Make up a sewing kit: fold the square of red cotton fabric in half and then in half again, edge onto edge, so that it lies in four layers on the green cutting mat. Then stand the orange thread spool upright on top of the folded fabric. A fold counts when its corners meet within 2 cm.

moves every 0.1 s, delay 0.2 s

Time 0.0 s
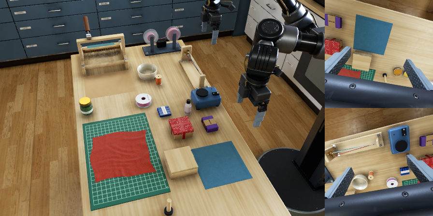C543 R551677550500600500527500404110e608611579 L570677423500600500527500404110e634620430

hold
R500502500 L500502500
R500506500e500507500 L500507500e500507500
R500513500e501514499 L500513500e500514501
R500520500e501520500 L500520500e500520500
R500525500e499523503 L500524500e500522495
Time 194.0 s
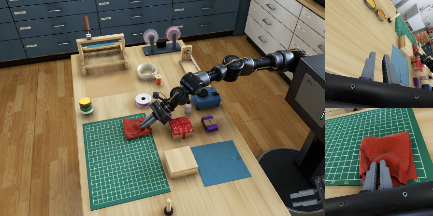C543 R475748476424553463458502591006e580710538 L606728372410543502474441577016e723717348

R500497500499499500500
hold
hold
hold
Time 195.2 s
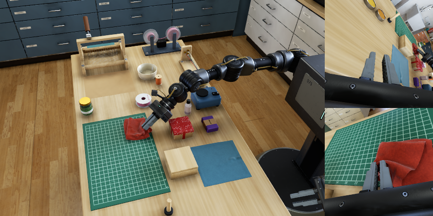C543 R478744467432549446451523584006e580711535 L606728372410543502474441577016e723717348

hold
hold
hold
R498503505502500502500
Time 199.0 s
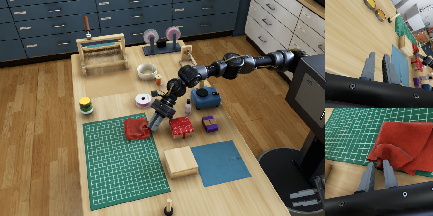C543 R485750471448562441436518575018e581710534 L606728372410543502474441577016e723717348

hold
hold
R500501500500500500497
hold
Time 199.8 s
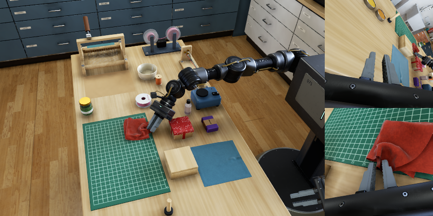C543 R484750471448562441436517575012e581710533 L606728372410543502474441577016e723717348

hold
R500500500500500500497
hold
hold
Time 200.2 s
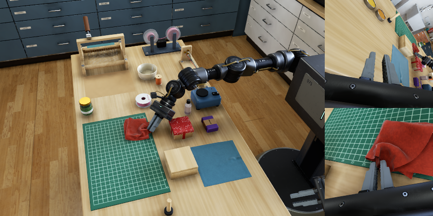C543 R484750471448562441436517575002e581710533 L606728372410543502474441577016e723717348

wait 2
R500496501500501500500
R500491501500502501500
R500486501500503502500e496489517
R500484501501505502500e496487516
R500482501501507502500e499487510
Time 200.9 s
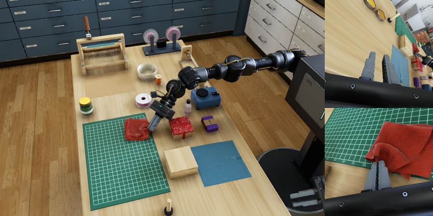C543 R484748471446561442437517576002e580708537 L606728372410543502474441577016e723717348

R500481500500508502500
R499483499500507501500
R499486499500506501500
hold
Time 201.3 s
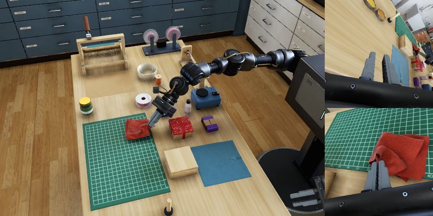C543 R484741471439560448445514582002e580703539 L606728372410543503474441577016e723717348

hold
R500500501
hold
R500499500
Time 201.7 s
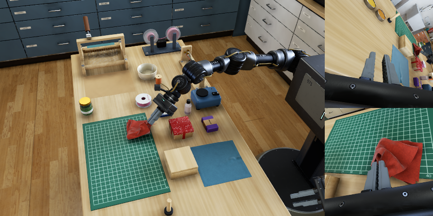C543 R484738471436560451448514584002e581702538 L606728372410543502474441577016e723717348

hold
hold
hold
R498499496499501501500
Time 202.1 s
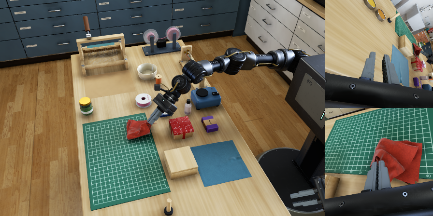C543 R484738471437560451448514584002e581702538 L606728372410543502474441577016e723717348

R497499492497503502500
R496499489496503502500
R496499490496503502500
R497499494
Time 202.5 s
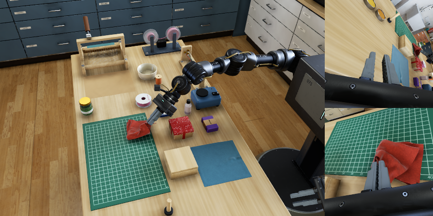C543 R483738468434557451450516585002e581703536 L606728372410543502474441577016e723717348

R499499498
hold
hold
hold
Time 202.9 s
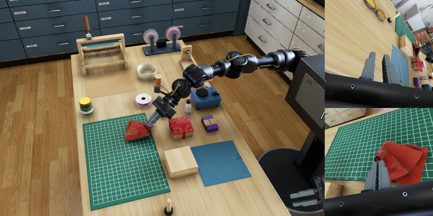C543 R482738466433555451451517586002e582704534 L606728372410543502474441577016e723717348

R500500500
R500502499
R501506496499500499500
R501510495498500499500
R501512495
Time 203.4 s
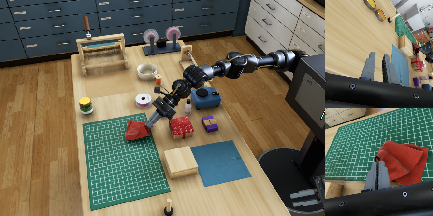C543 R482739466433555450451518586002e582705533 L606728372410543502474441577016e723717348

R501513496498500499500
R501512496
R500509497
hold
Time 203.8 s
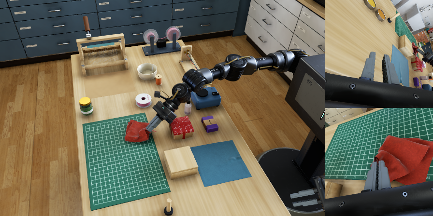C543 R482744464434555449452520585002e581708533 L606728372410543502474441577016e723717348

hold
hold
hold
R500500501500500500512
hold
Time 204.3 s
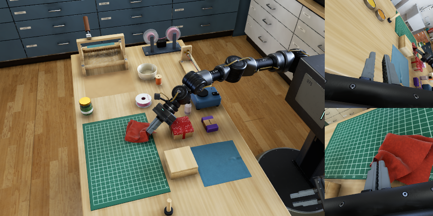C543 R482745463434555449451520585002e582709532 L606728372410543502474441577016e723717348

hold
hold
hold
hold
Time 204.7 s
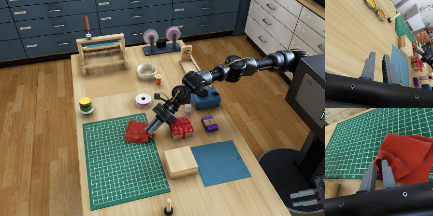C543 R482745464434555449451520585014e581709532 L606728372410543502474441577016e723717348

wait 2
R505493502501499499500
R510486506503498498500
R515483514506495496500
R518486520508493495500
